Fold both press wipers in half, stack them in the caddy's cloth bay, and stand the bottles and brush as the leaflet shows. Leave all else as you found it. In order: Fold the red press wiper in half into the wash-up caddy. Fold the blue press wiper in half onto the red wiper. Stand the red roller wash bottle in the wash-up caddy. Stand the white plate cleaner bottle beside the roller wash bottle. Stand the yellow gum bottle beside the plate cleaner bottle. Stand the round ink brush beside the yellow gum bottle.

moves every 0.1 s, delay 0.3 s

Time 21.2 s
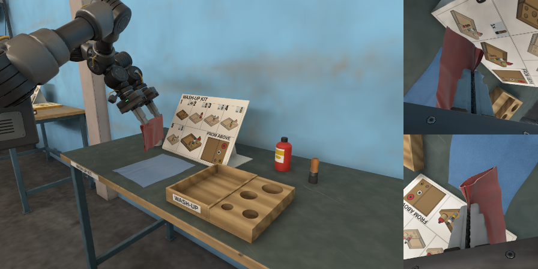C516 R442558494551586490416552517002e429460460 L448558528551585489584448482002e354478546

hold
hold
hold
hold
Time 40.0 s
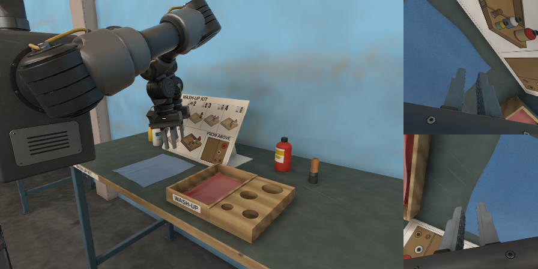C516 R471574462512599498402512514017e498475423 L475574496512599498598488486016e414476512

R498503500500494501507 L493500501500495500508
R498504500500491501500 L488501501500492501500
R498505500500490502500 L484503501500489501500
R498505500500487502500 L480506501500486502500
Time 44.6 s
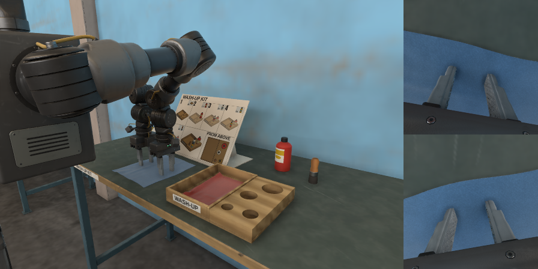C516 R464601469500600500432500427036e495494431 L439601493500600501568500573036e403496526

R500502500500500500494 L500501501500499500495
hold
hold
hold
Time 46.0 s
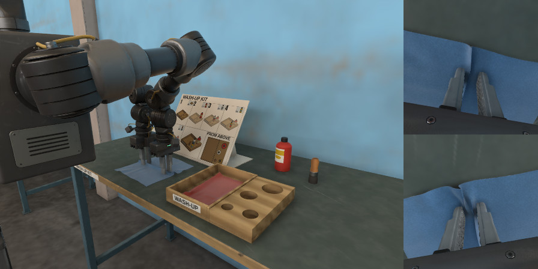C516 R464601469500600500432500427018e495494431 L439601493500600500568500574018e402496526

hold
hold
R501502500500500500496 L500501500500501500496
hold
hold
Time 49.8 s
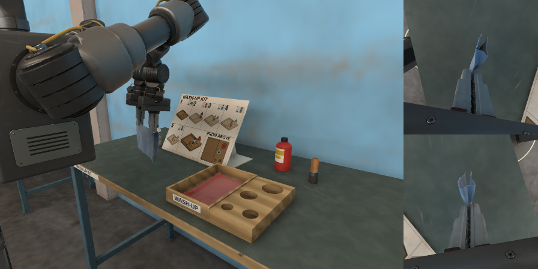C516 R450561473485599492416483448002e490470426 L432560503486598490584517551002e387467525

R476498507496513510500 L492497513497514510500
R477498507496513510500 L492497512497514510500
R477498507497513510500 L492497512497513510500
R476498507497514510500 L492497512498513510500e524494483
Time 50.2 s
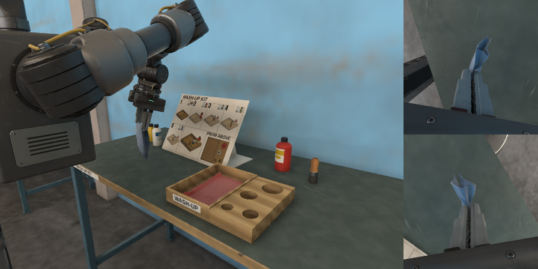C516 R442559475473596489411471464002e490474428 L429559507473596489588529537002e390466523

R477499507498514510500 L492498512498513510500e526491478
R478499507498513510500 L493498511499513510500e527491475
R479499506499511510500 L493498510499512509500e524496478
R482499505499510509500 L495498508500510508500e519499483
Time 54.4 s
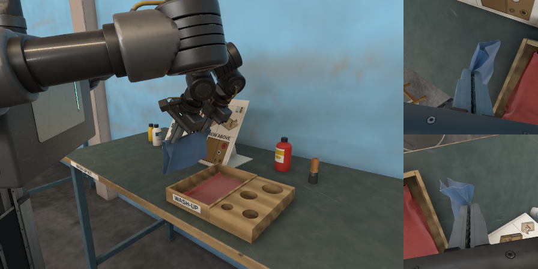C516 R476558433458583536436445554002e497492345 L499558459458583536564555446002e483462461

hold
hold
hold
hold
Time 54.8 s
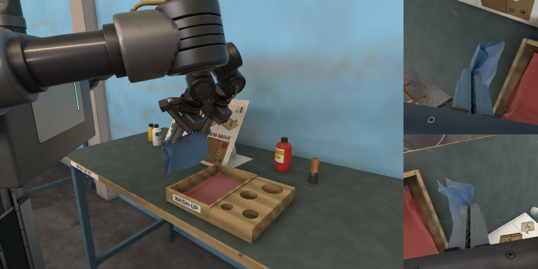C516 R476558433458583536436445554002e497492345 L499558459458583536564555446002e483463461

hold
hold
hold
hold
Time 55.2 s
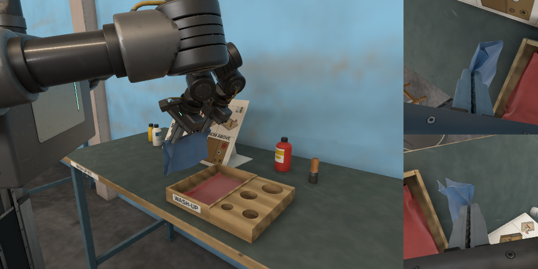C516 R476558433458583536436445554002e497492345 L499558459458583536564555446002e483463461

hold
hold
hold
hold
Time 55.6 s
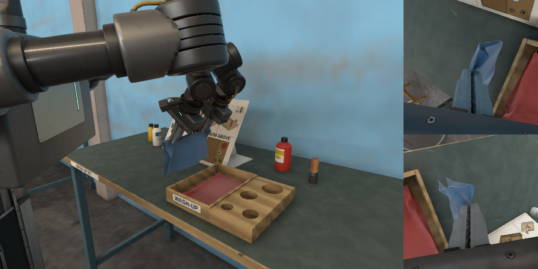C516 R477558433458583536436445554002e497492345 L499558459458583536564555446002e483463461

hold
hold
hold
hold
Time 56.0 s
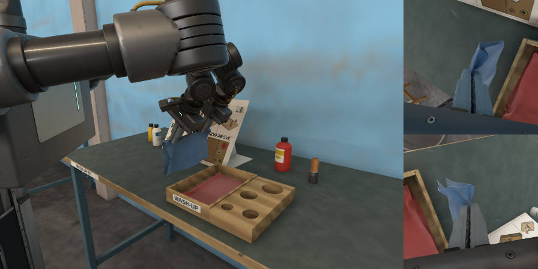C516 R477558433458583536436445554002e497492345 L499558459458583536564555446002e483463461

hold
R499502499 L500503499
R499504498 L500506498
R500508497499501500500 L501509497500501500500
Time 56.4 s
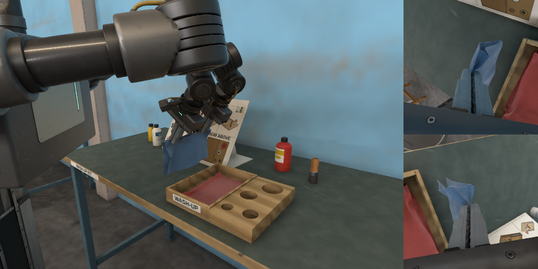C516 R477558433458583536436445554002e497492345 L499558459458583536564555446002e483463461

R502511496 L502511496
R503514494 L504514495499501499500
R505516493 L506516493
R507515491499500499500 L508515492
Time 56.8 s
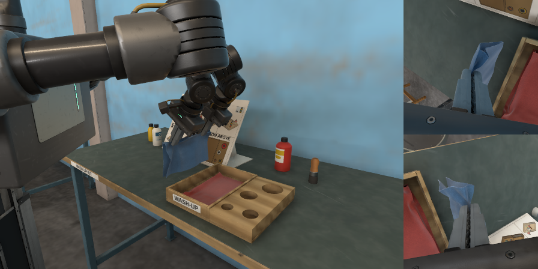C516 R476560432459584536436445554002e497493345 L499560459458583536564555446002e484464461

R510514490 L511513490
R512510489 L513511489499500499500
R513509488499500499500 L514509488
R513509488 L514509489499501498500
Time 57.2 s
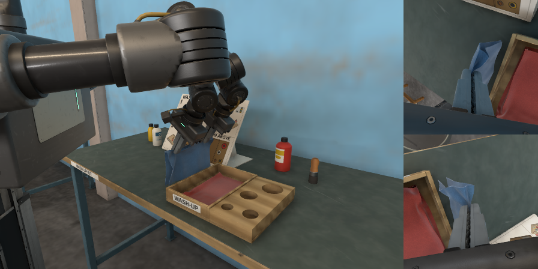C516 R479566429459584535436446555002e498496343 L502566456459584535564554445002e487469459

R513510488498500499500 L514510489499501498500
R513511488498500499500 L514511489499500498500
R512512487498500498500 L513513489498500498500
R512513487498500498500 L513513489498500497500
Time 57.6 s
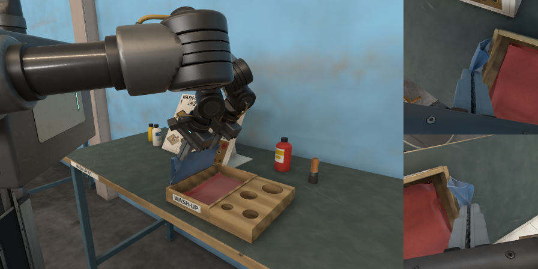C516 R484570425460585535435447555002e499497340 L507570451460585534564553444002e489474453

R512512488497500497500 L513513490498500497500
R512513488497500497500 L513513490498500496500
R512514488497500497500 L513513490498501496500
R512514488497500497500 L513513490497501496500
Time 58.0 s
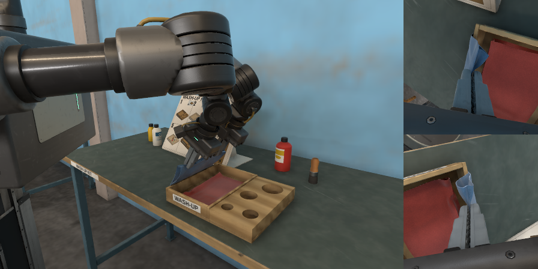C516 R489575420462587533434450556002e499499338 L512575446462587532566549443002e490479449

R512514489496500497500e500498502 L513513490497500496500
R511514489496500496500 L512514491497500496500
R510515490496500496500 L512514491497500496500
R510516490496500496500 L512515491497500496500e503515502
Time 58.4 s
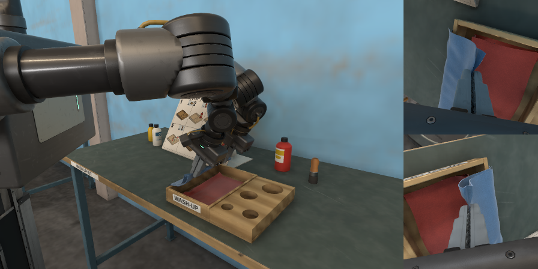C516 R495581415467590529432456558002e499499337 L518581442467590528568544441002e492484446

R512516490496500496500 L512515490496500495500
R512516490495500495500 L512515491496500494500
R511515490495500495500 L511515491496500494500
R510515491495500494500 L510515492495500494500e503514511
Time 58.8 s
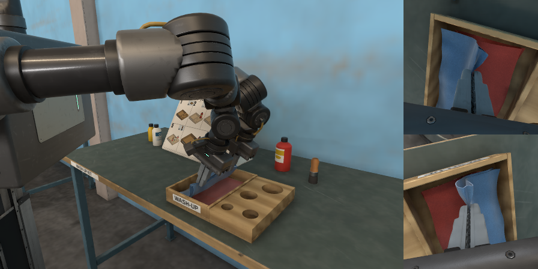C516 R499586412471592525430462560002e499500338 L522586438471592525570538440002e493488445

R509514492495500494500 L509513492495501494500e502512513
R507512493495500495500 L507511494496500495500e501508513
R505509495496500496500 L505509495497500496500e501505509
R504505497497501497500 L504505497497500497500e501504509
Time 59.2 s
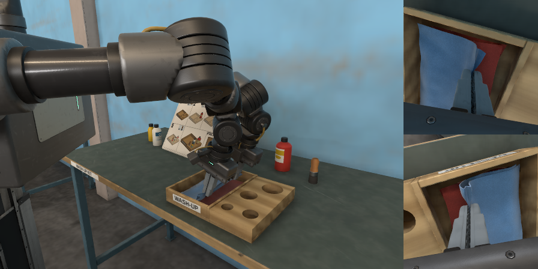C516 R503592408478595520427470562002e499501340 L526592435478596519572530438002e494493448

R502504498 L503503498498500497500e501504509
R500502498499500499500 L501503499
R500500499
hold
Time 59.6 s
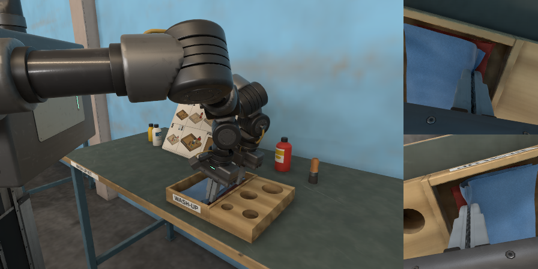C516 R505595406483597515427477564002e498501342 L528595433483597515574523437002e494496452

hold
hold
R500499500500500500515 L500499500500500500515
hold
hold
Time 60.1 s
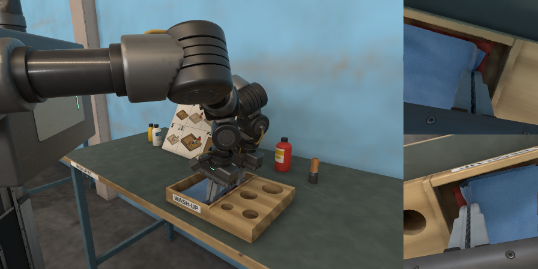C516 R505596406483597515426478564002e498501342 L528596433483598515574522437002e494497453

L500500500
hold
hold
R500499500 L500499500
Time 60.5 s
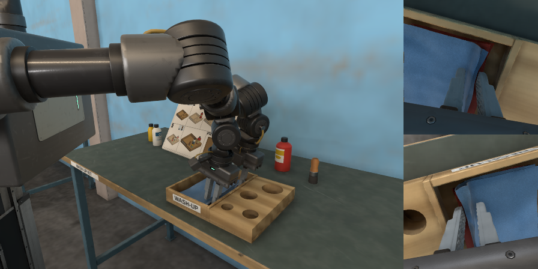C516 R505596406483597515426478564017e498501342 L528595433483598515574522437017e494497453

R501496499 L501496499
R501491499 L501492499
R501487499499500499500 L501487499499500499500
R500484499 L501483499
R500480499499500499500 L500479500499500499500
R500477500499500498500 L499477501499500499500
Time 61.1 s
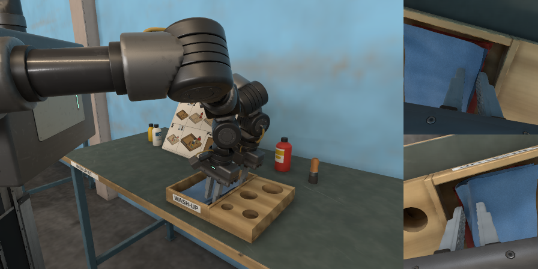C516 R506594406483597515426478564017e498500342 L529594433483598515574522437017e494496453

R498477500498499498500 L497476502498499498500
R498478500498498498500 L496476503498498497500
R497478501498496498500e494478505 L494477504498497497500
R497477501497496497500e494477506 L494478505498496497500
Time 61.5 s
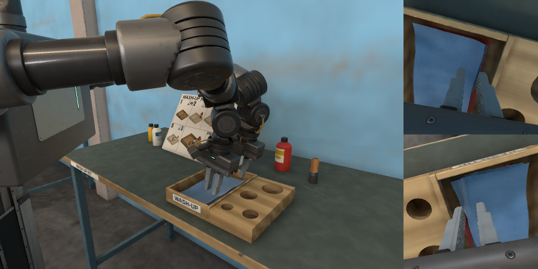C516 R506585405486598513426481564017e498493342 L529585433485598513575520436017e493488457

R497478501497496497500e494480507 L493479504497496498500
R497480501498496497500e495483506 L493480504498496498500
R497485501498496498500 L493485503498497498500
R498487500498497498500 L495487502499497498500
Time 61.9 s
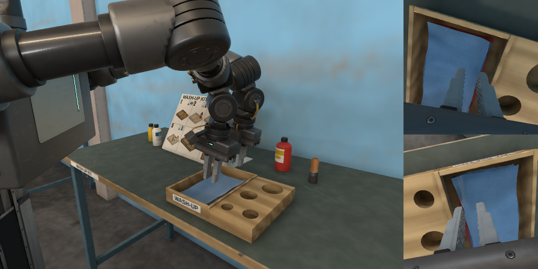C516 R505578406488599510423484561017e496487343 L527578434489599510577515439017e491483463

R499490500 L496490502499498499500
R499493500500499499500 L498494502
hold
L500499499500500500500
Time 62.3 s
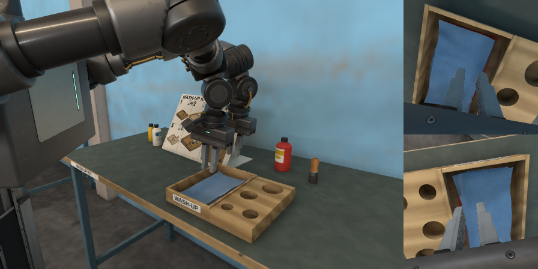C516 R504571406491599506419489558017e494481345 L524571435492599507581511442017e489478470

hold
hold
B500500499
B500500490
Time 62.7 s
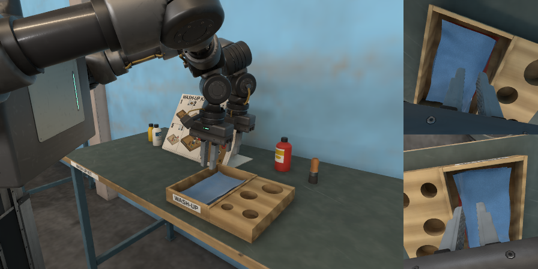C516 R504569406492599506419490557017e494480345 L524569436492599506581510443017e488477471

B500500474
B500500455
L500500496 B500500442
R500500496 L500500496 B500500436
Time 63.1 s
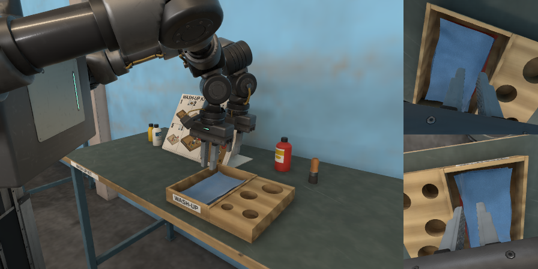C516 R504569404492599506420490559017e494480344 L525569434492599506580510441017e489477471

B500500436
B500500444
B500500456
B500500472
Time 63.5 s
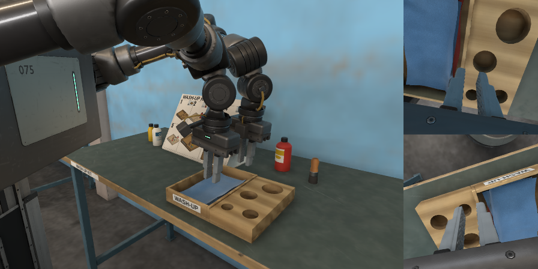C516 R505569383493599508431490571017e486480328 L531569408493599508569510428017e501477453

R500500502 L500500502
R501500503 L500500503
hold
R500500501
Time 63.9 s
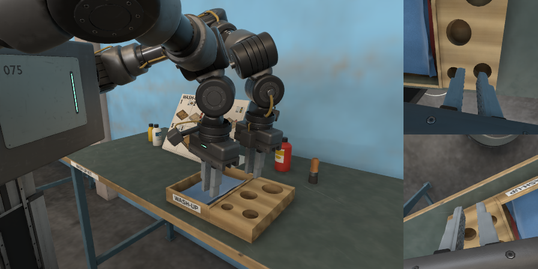C516 R504569370494599509439489579017e477480315 L532569392494599509561510421017e508477437

hold
hold
hold
hold
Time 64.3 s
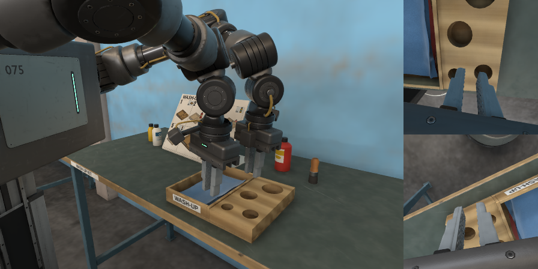C516 R504569371494599508439490578017e477480315 L532569393494599508561510421017e509477438

R498499497 L503500506500500500507
R495499492 L506500511500500499515
R493498486499501499500 L510499518
R490497481 L514499525500501498516
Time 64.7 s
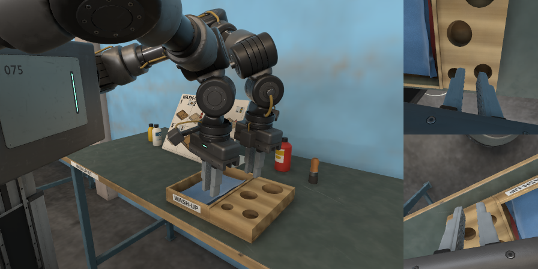C516 R504569371494599508439490578017e477480315 L532569393494599508561510421017e509477438

R488496476499502499500 L518498533500501497500
R486495473499502500500 L520498539500501497508
R485495471499502500500 L521498541500501497500
R485495471499502500500 L521498540501501497507
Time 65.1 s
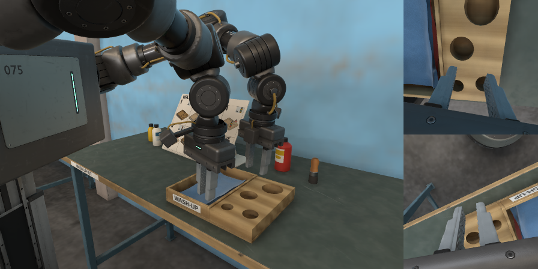C516 R501569365495600508440491579017e476479310 L537569401496600508560509421039e509477443

R485495471498502499500e490491474 L521498540501501497500
R485495471498502499500e489491475 L521498540501501497508e496496522
R486495471e489492474 L522497541500501497500
R486495471499502500500e488494473 L523496541500501497507
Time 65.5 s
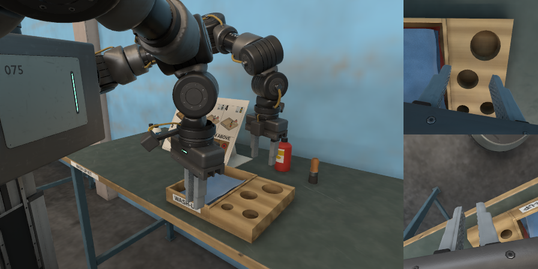C516 R495567354496600506442492581017e473477298 L545568417500600509560507420054e508477454

R485495470498502500500 L522498540500501497500
R484495470498502500500 L522499540501501497500
R484494470499502499500 L523499542501501497500e498509521
R484495470499502499500 L523499542500501497511
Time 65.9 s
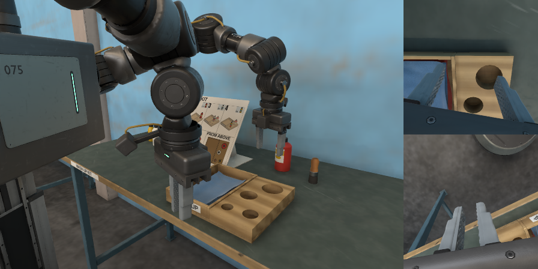C516 R489565341497600504444495583017e468473285 L555567435504600509559505419069e506476464

R484496470498502499500 L523500542500500497500
R485496471498502500500 L523500540501501496500
R485496470499502500500 L523499540501501496500e500511511
R485496470499502500500 L522498540501501497500
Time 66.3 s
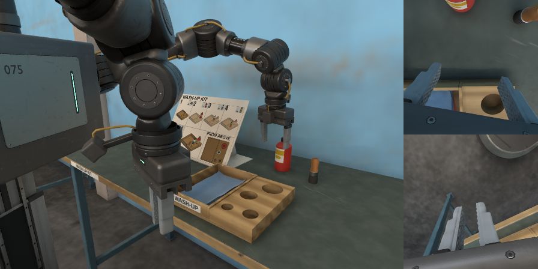C516 R483563330499600503446497584017e463472276 L563567449507599509558503418080e506479470

R487496474 L520498535500501497500
R489496480499501500500 L517498530e502511503
R491497486499501500500 L512499523500500498500
R494498490e492495494 L509500517
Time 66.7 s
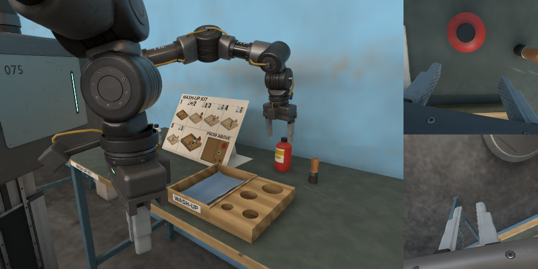C516 R477561319500600501448499586017e456471266 L572567465511599509557501418080e506483474

R497499494499501500500 L506499508
hold
hold
L499500500
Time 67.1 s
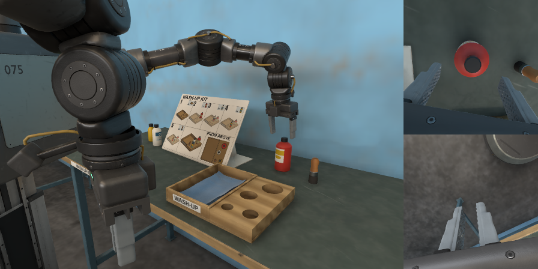C516 R474560313500600500449500586017e451470261 L577566473514599509557500418080e507486475

hold
hold
L501502500
L501505500
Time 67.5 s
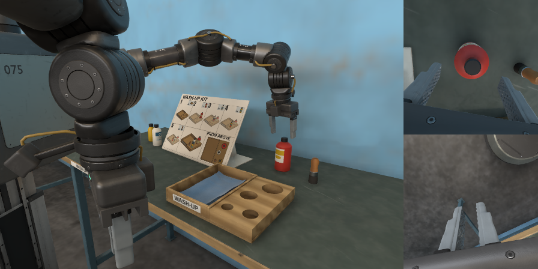C516 R474560313500600500450500587017e450469261 L577566473514599509557500418080e507486474

L501510501
L502514501
L503518502
L504520502e504518498
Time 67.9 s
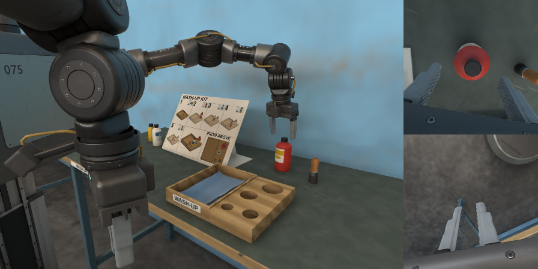C516 R474560313500600500450500587017e450469261 L577568473514599509557500418080e507487474

L503521502e504519498
L503521502e503518497
L503521501e503518496
L503521501e504520495
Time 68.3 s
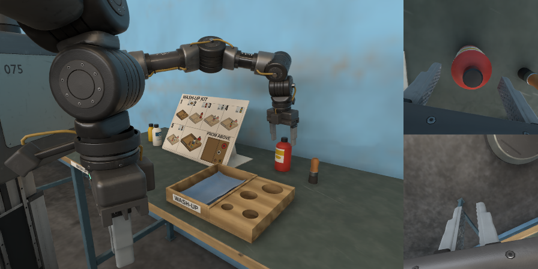C516 R474560313500600500450500587017e451469261 L578575474514599509557500418080e508492473

L503518501
L502517501
L501512500
L500508500
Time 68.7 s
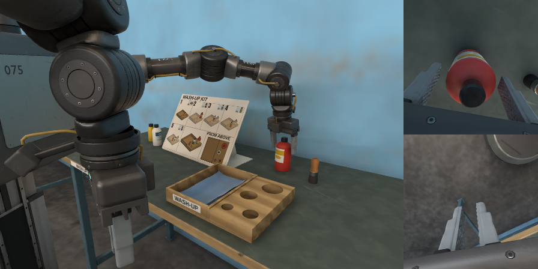C516 R474560313500600500450500587017e450469261 L579583475514599509557500418080e510499472

L500504500
hold
hold
L500499500500500500495
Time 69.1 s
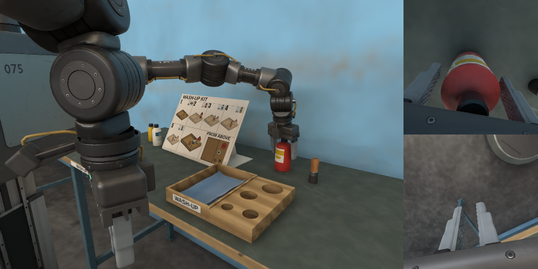C516 R474560313500600500450500587017e451469261 L580588475514599509557500418080e510503470

hold
hold
L500500500500500500495
hold
L500500500500500500495
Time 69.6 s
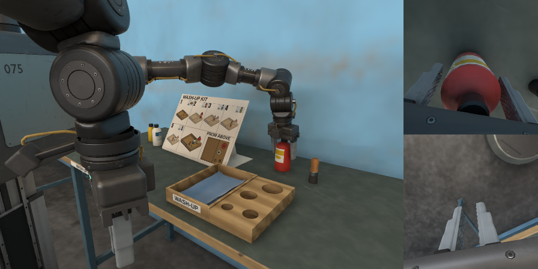C516 R474560313500600500450500587017e451469261 L580588475514599509557500418075e510504470

hold
L499500500500500500495
hold
L500500500500500500495
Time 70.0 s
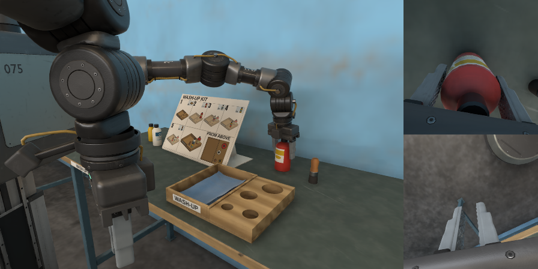C516 R474560313500600500450500587017e451469261 L580588475514599509557500418065e510504470

hold
L500499500500500500495
hold
hold
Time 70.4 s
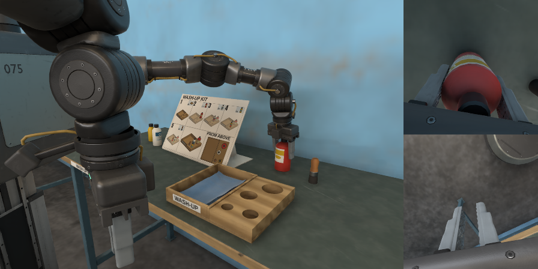C516 R474560313500600500450500587017e451469261 L580588475514599509557500418059e510504470

hold
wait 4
L500494499
L500488499
L499481498
